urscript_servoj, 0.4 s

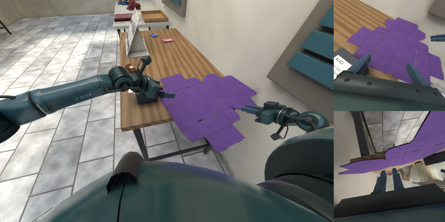R joints -30 33 44 115 -99 55 -36, 383 -467 841, 84 22 -49, -22 97 6, 18. L joints 79 20 -88 92 -109 35 10, 522 -115 912, 33 -74 -58, -91 -40 0, 99. Torso joints 329. Base. Head -14 49. Camera 104 -19 1254, 64 -16 -75, -25 -97 0
servoj([-0.5300, 0.5723, 0.7595, 1.9991, -1.7300, 0.9571, -0.6297]) # right
rq_move(213) # right
servoj([1.3707, 0.3524, -1.5349, 1.6065, -1.9025, 0.6063, 0.1739]) # left
rq_move(25) # left
set_torso([0.329])
set_base([0.000, 0.000, 0.0000])
set_head([-0.2511, 0.8512])

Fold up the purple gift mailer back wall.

servoj([-0.4495, 0.4120, 0.8620, 1.7182, -1.3355, 1.0220, -1.2140]) # right
rq_move(255) # right
servoj([1.3086, 0.0741, -1.5536, 1.2940, -1.8953, 0.5548, 0.0887]) # left
rq_move(78) # left
set_base([0.000, 0.000, 0.0001])
